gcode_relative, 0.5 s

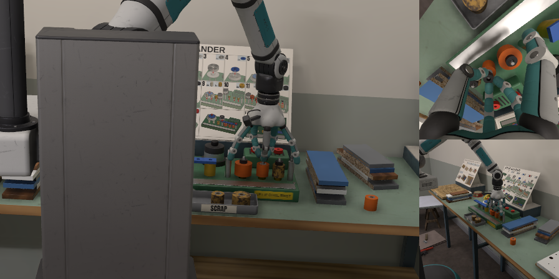R 467 -387 70, 0 0 -100, 99 -13 0, 18, tips 0 -16 146, 89 -29 145, 9 13 147, -11 15 146, -89 -29 145. Base. Camera -1178 -19 646, 94 -12 -31, -11 -99 5

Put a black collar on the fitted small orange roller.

G91 G1 X-0.3 Y0.9 Z-7.1 A-0.3 B0.4 C-0.5 S2.6
M100 (thumb) 0.0 -1.1 0.9
M100 (ring) 1.4 0.2 -0.5
